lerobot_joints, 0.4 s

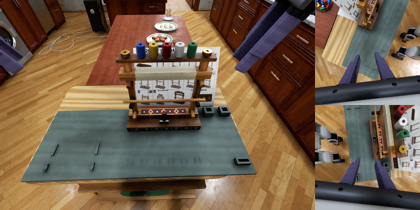R joints 122 52 -95 98 -59 91 154, 446 -192 429, 7 30 -95, 97 -24 0, 44. L joints 115 68 -83 97 -68 102 -22, 443 325 429, 16 -25 -95, -85 -53 0, 44. Torso joints 405. Base. Head 0 49. Camera 148 0 612, 66 0 -75, 0 -100 0
{"right_j1.pos": 122.2, "right_j2.pos": 51.8, "right_j3.pos": -94.8, "right_j4.pos": 98.2, "right_j5.pos": -58.7, "right_j6.pos": 91.0, "right_j7.pos": 154.1, "right_grip.pos": 34, "left_j1.pos": 115.2, "left_j2.pos": 67.6, "left_j3.pos": -83.3, "left_j4.pos": 97.1, "left_j5.pos": -68.4, "left_j6.pos": 101.9, "left_j7.pos": -21.9, "left_grip.pos": 34, "t1.pos": 405.4, "forward.pos": 0.0, "left.pos": 0.0, "turn_left.pos": 0.0, "pan.pos": -0.1, "tilt.pos": 48.7}

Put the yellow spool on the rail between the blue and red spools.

{"done": true}
